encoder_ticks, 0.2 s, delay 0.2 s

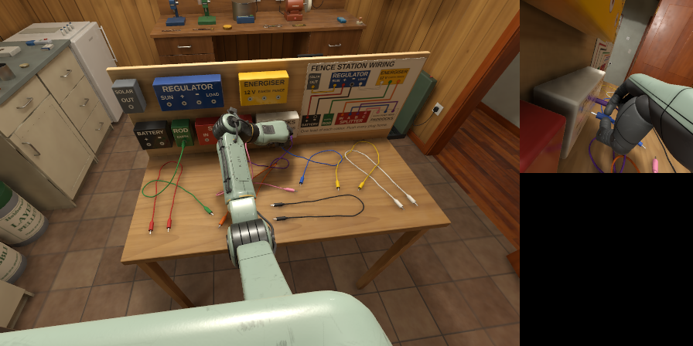R joints -96 47 64 -59 -91 89, 198 746 103, 33 36 -87, 94 -3 34, 0, tips 24 41 129, 25 67 131, 8 53 79, -13 51 70. Torso joints 564. Base. Head 83 48. Camera 39 79 682, 8 66 -74, 99 -12 0
953,2579,2781,1382,1014,3064,0,24,41,129,25,67,131,8,53,79,-13,51,70,564,0,0,2048,2994,2595

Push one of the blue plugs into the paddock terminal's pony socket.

954,2585,2771,1383,1019,3066,0,24,44,127,26,63,130,8,53,78,-13,51,70,564,0,0,2048,2994,2595
